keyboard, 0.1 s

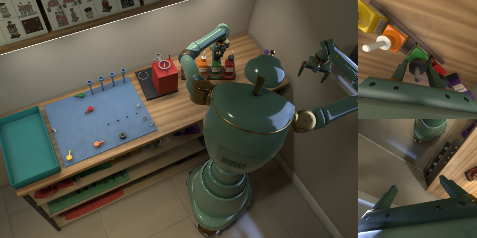R 743 1265 1121, 0 100 0, -95 0 33, 110. L 305 1479 1461, 1 100 0, 87 -1 49, 49. Base. Camera 2451, 3 83 55, 100 -4 0

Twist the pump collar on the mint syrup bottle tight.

L> q12
